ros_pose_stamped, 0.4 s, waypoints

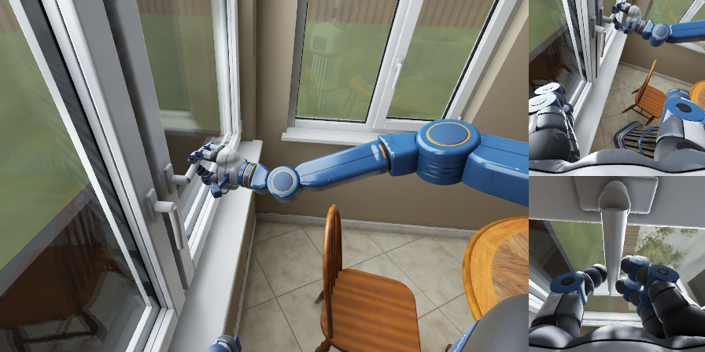R 758 131 1273, 89 45 -1, 1 0 100, 11, tips 0 -23 117, 16 13 116, -15 9 114. L 373 389 1358, 68 -54 -49, -49 -84 25, 115, tips 0 72 116, 15 -71 117, -15 -71 117. Camera 251 365 1632, 61 -53 -59, -64 -77 3
right_pose: {position: {x: 0.7583, y: 0.1314, z: 1.2731}, orientation: {x: 0.372, y: 0.604, z: 0.601, w: 0.367}}
right_gripper: {position: 0.0110}
right_thumb: {thumb_x: 0.0000, thumb_y: -0.0225, thumb_z: 0.1173}
right_index: {index_x: 0.0156, index_y: 0.0130, index_z: 0.1164}
right_middle: {middle_x: -0.0152, middle_y: 0.0092, middle_z: 0.1144}
left_pose: {position: {x: 0.3728, y: 0.3892, z: 1.3578}, orientation: {x: 0.848, y: -0.165, z: 0.447, w: 0.232}}
left_gripper: {position: 0.1146}
left_thumb: {thumb_x: 0.0000, thumb_y: 0.0720, thumb_z: 0.1156}
left_index: {index_x: 0.0152, index_y: -0.0707, index_z: 0.1173}
left_middle: {middle_x: -0.0152, middle_y: -0.0707, middle_z: 0.1173}

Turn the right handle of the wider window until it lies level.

right_pose: {position: {x: 0.7610, y: 0.1343, z: 1.2679}, orientation: {x: 0.369, y: 0.602, z: 0.604, w: 0.369}}
right_gripper: {position: 0.0234}
right_thumb: {thumb_x: 0.0000, thumb_y: -0.0287, thumb_z: 0.1162}
right_index: {index_x: 0.0156, index_y: 0.0218, index_z: 0.1161}
right_middle: {middle_x: -0.0154, middle_y: 0.0203, middle_z: 0.1151}
left_pose: {position: {x: 0.3726, y: 0.3898, z: 1.3577}, orientation: {x: 0.848, y: -0.165, z: 0.447, w: 0.232}}
